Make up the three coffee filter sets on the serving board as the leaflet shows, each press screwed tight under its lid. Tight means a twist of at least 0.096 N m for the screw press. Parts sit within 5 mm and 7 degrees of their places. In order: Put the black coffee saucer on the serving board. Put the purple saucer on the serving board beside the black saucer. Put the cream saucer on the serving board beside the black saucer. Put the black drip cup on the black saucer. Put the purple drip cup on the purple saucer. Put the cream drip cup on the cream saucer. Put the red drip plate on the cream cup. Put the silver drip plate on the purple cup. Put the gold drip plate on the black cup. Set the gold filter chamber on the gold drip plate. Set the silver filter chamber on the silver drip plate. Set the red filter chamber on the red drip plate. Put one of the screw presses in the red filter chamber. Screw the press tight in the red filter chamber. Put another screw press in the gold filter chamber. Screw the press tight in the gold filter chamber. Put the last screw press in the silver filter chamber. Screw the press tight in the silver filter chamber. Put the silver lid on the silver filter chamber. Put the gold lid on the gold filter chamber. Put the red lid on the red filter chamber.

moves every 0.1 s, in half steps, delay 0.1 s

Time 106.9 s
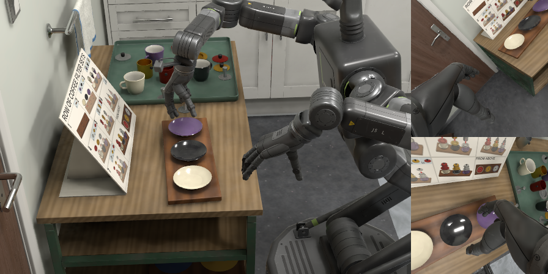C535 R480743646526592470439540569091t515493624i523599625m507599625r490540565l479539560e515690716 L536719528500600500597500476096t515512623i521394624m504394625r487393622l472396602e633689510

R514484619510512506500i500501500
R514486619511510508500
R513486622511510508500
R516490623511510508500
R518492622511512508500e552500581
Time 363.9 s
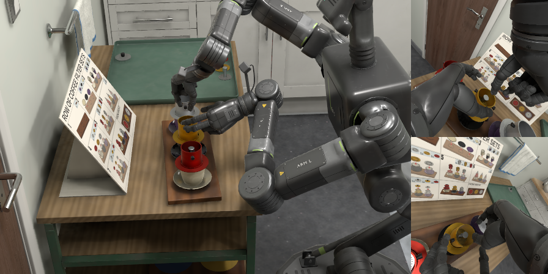C535 R480731633500600500422500563015t514526624i516567625m507544567r490542559l478541554e529671693 L488734616428548550557499582081t515502625i523406625m506406625r490459563l479461556e532748543

R487480598501458502500m500498504r500500504 L484450386482532480500r500500502e499460371
R490486601501458502500t500500501m500498504r500500502l500500502 L492460379482532483500r500500501l501500501e507448358
R495490600500458500500m500500505r500500502 L500466377482530483500e524450358
R498496598500458500500m500500502r500500502 L508474375482530483500e544466367
R501498599500458500500m500501501l501500502 L512476371480530484500e559470373
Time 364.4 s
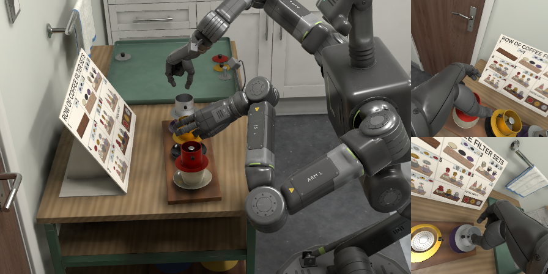C535 R477727659500600500404500529016t515525625i515568625m507543574r490541565l478539558e545680718 L487724586453567557577500564080t515501625i524406625m506405625r490460566l479461559e536738512

R506504599500456500500m500501501r500499501 L518478372478530485500e567470380
R510506599500456500500r500499501 L523478379476532485500
R513508595501458502500 L525482387477532487500
R514510597501458502500 L525488387477530487500
R518512593500458500500 L528490387475530488500
